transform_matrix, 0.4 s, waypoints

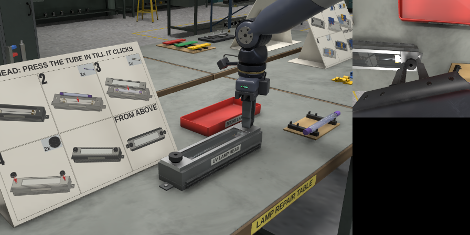R 432 -278 920, -1 0 -100, -35 -94 0, 29. Base. Camera 548 700 1316, 7 -93 -37, -100 -7 0
matrix: 0.939 -0.345 -0.005 0.432 -0.345 -0.939 -0.001 -0.278 -0.005 0.002 -1.000 0.920; gripper: 0.029
base: 0.000 0.000 0.000

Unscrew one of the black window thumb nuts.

matrix: 0.973 -0.232 0.003 0.432 -0.232 -0.973 0.000 -0.277 0.003 -0.001 -1.000 0.922; gripper: 0.000
